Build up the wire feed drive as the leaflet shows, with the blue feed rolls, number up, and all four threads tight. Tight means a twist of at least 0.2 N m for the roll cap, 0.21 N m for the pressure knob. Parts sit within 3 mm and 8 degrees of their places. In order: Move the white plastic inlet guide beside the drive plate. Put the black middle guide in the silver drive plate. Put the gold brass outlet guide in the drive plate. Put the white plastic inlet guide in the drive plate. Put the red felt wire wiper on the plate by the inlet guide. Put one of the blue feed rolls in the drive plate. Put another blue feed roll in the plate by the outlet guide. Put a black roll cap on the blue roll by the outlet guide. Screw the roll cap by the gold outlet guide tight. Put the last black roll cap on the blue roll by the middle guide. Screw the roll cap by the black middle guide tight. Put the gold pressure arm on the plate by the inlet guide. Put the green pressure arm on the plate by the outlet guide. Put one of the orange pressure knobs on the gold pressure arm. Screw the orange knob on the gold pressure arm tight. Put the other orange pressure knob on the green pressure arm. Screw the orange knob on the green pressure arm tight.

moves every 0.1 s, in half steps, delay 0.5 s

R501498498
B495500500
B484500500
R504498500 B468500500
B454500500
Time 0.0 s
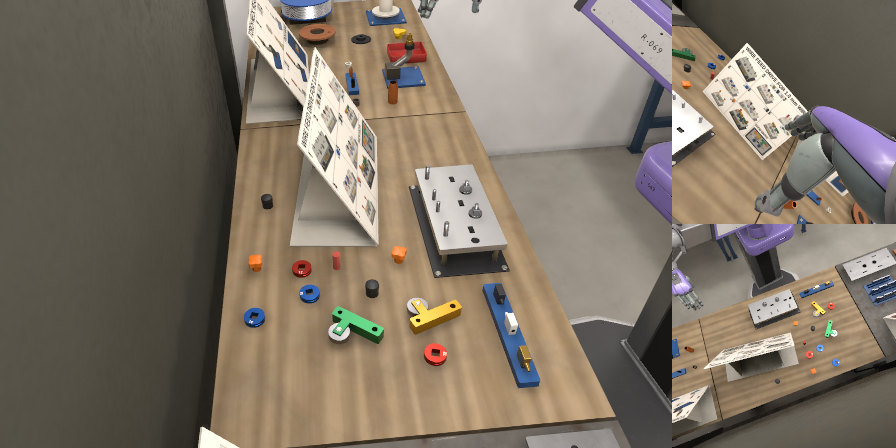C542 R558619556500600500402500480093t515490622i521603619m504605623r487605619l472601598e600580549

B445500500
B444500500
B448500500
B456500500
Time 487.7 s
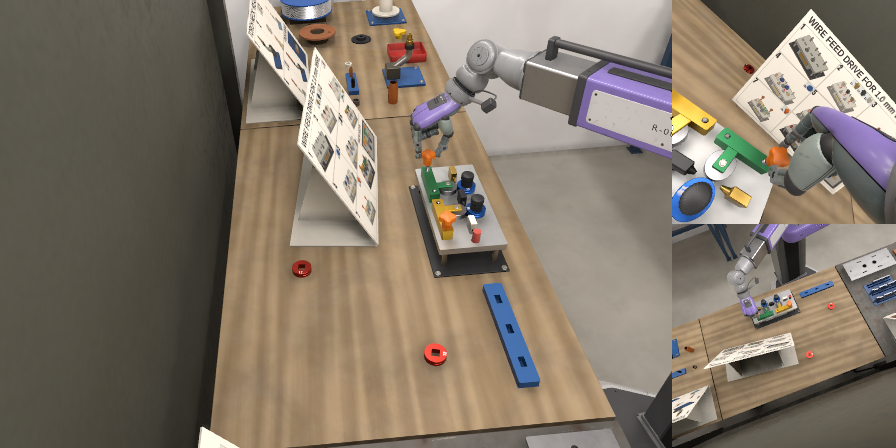C542 R543677503500600500400500492009t515525622i515566623m507532570r492528564l483531556e588626491

hold
R503502495
hold
hold
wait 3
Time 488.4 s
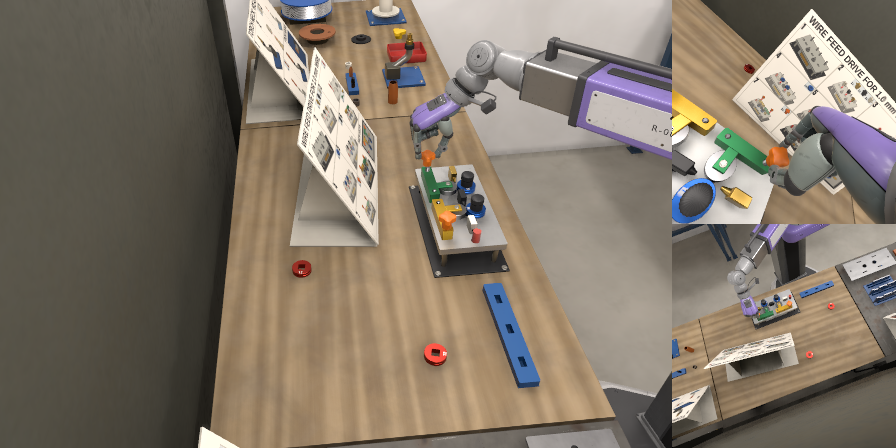C542 R543677503500600500400500492009t515525622i515566623m507532570r492528564l483531556e588626491

hold
R501500498
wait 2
R501500498
hold
R501500498
R501500498
R501502498
hold
R500502500
R500502500
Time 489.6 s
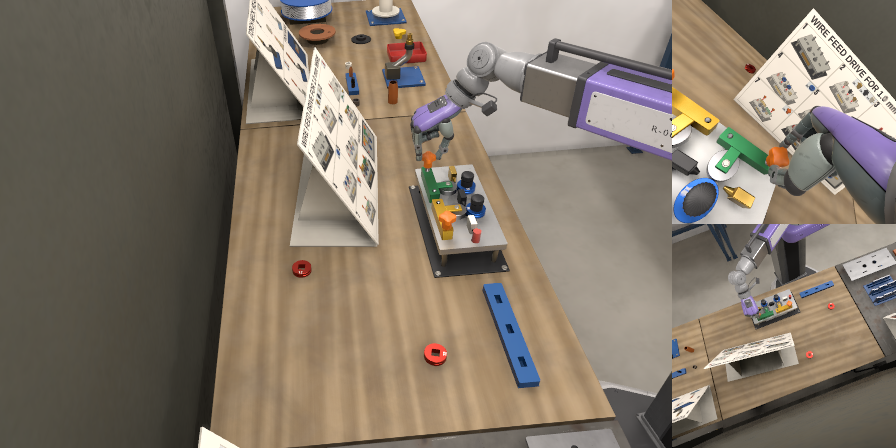C542 R544678503500600500400500492009t515525622i515566623m507532570r492528564l483531556e588626490

hold
R501502498
R501502498
R500502500
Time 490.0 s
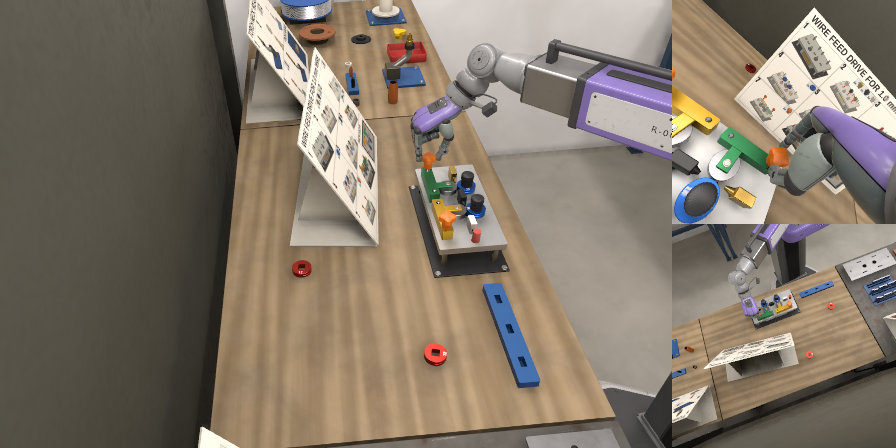C542 R544678503500600500400500492009t515525622i515566623m507532570r492528564l483531556e588627490

R500502500
R500502500
R501502498
R501502498
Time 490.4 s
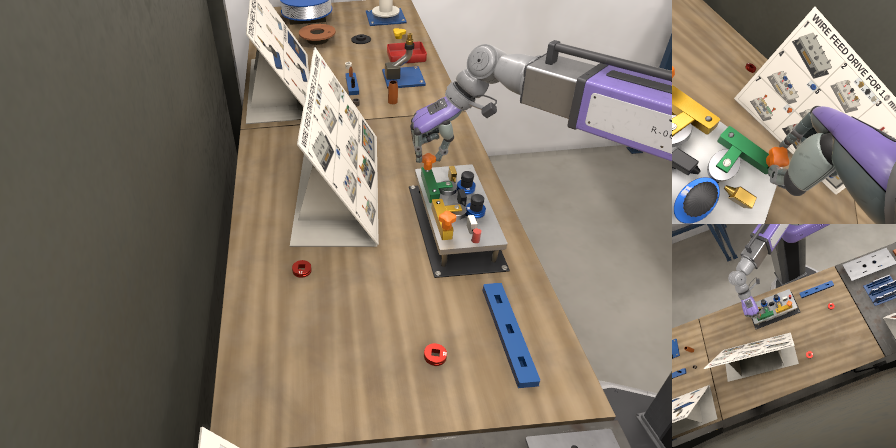C542 R544679503500600500400500492009t515525622i515566623m507532570r492528564l483531556e588627490

R501498498t502511497r500501498
hold
hold
hold
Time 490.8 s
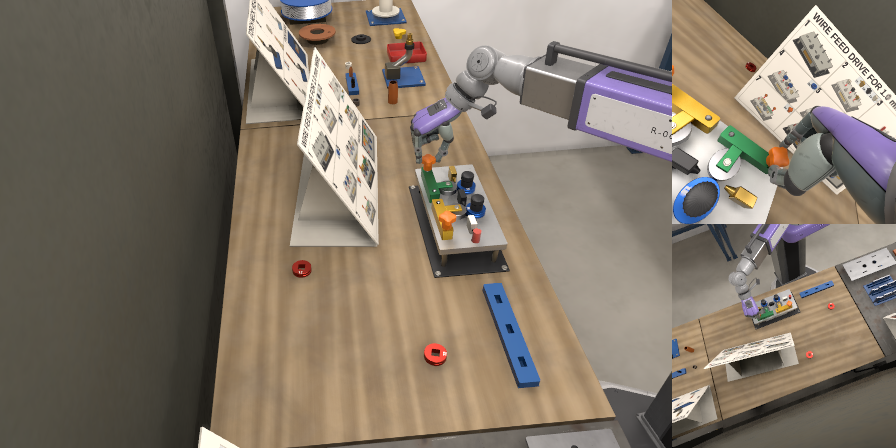C542 R544680503500600500400500492009t515525622i515566623m507532570r492528564l483531556e588628490

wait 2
Rt501509498i501491499m500500501r500500501l500500501
Rt500498500i500502500m500500503r500500503l500500502
Rt499495500i501505500m500501504r500500504l500500503
Rt494496500i506503500m500501504r500501504l500500504
Rt488501500i512499500m500501504r500501503
Rt484506500i515494500r500501503l500500503
Rt487508500i512493500m500501503
Rt495509500i504492499r500500502
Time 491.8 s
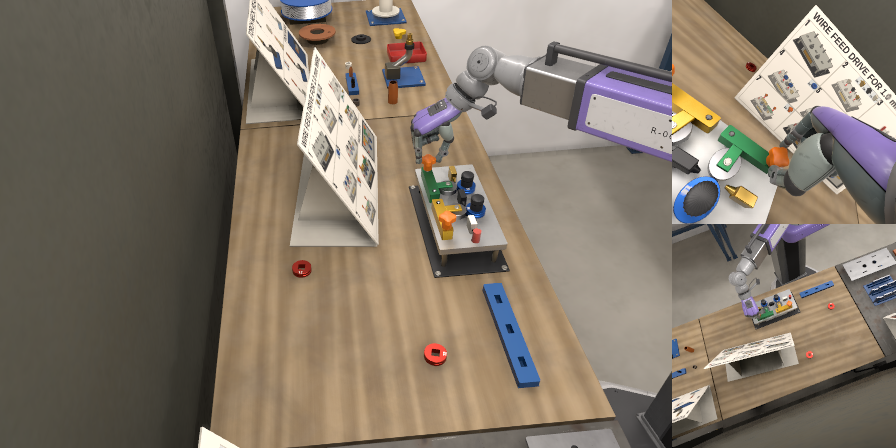C542 R544680503500600500400500492012t514523622i515569623m507532573r493529567l483531558e588628490

Rt504511499i497489498l500501501
Rt509512499i493487497m500500501l500501501
Rt511508500i494491498m500500501r500500501
Rt511507499i494492498l500500501
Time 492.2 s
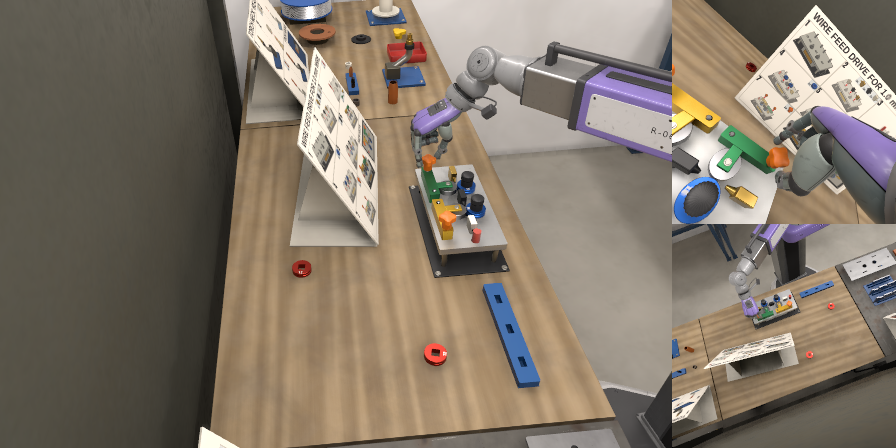C542 R544680503500600500400500492008t498526622i532565623m507534577r493530571l483531562e588628490

Ri494492498m500500501
Rt512508498i493493498r499500501
Rt513508498i493493498l500500501
Rt513509497i492492497m500501501
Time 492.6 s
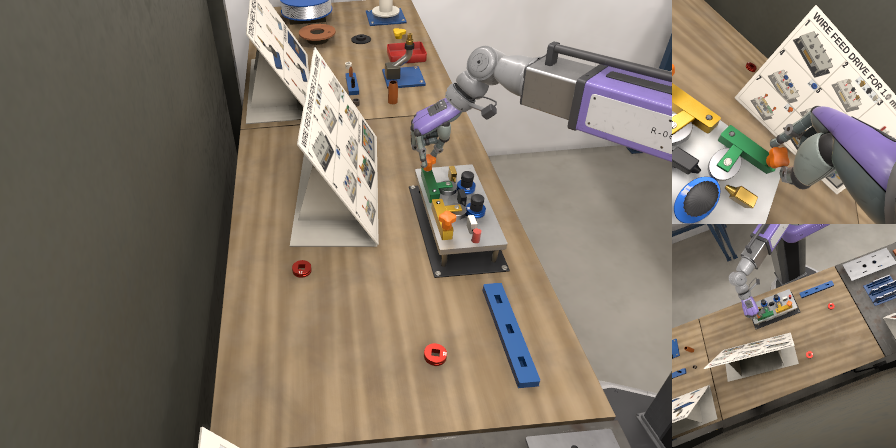C542 R544680503500600500400500492000t499532622i531559622m507534578r493530572l483532563e588628490

Rt513510496i493491497
Rt512511496i494489497
Rt510512496i496489497
Rt504500500i496501500
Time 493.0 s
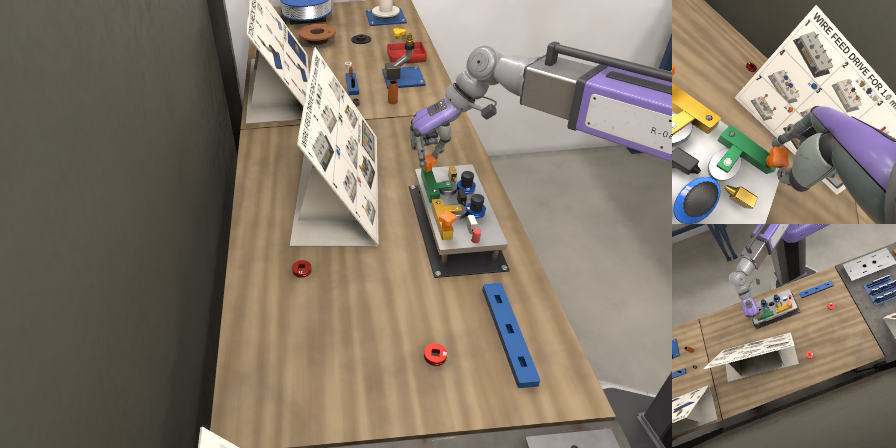C542 R544680503500600500400500492005t503528622i526563623m507534579r492530573l483532564e588628490

Rt502497500i498503500
Rt501496500i499504500
Rt498497500i504503500
Rt491500500i510500500
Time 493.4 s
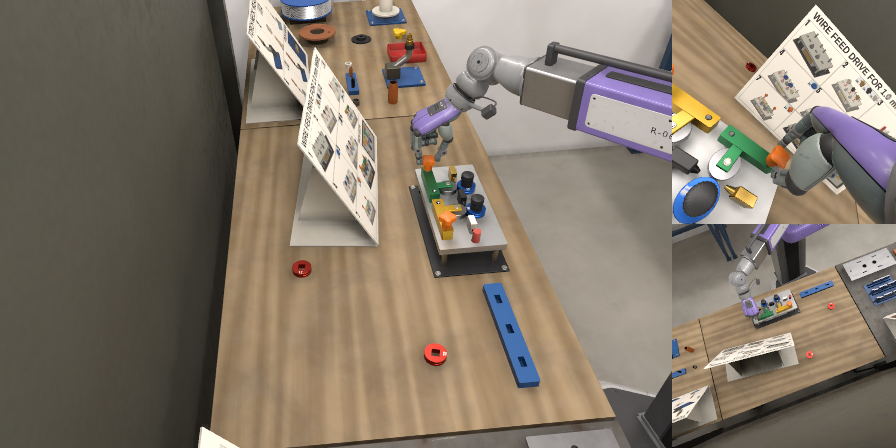C542 R544680503500600500400500492010t513525622i517566623m507535580r492530573l483532564e588628491

Rt485505500i515495500
Rt485508499i514492499
Rt491509500i507492499r500501501
Rt500510499i499491498
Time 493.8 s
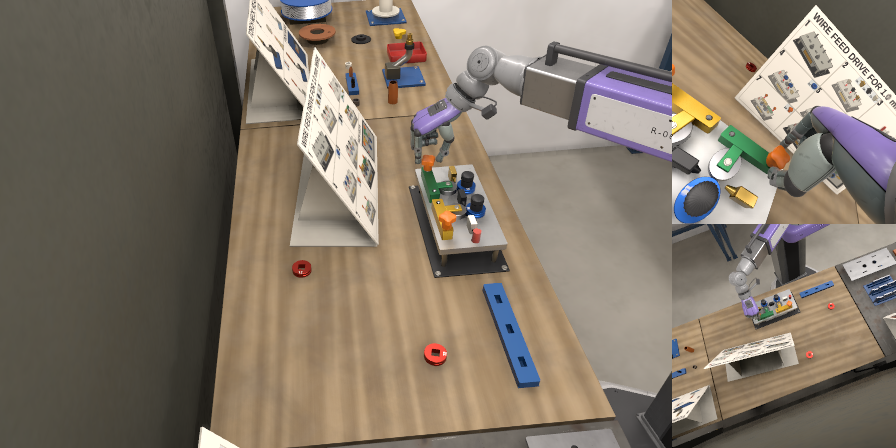C542 R544680503500600500400500492016t514522622i516570623m507535580r492530573l483532564e588628490

Rt508512499i494489498
Rt510511498i493489497
Rt510507500i494491498
Rt511507499i494492498
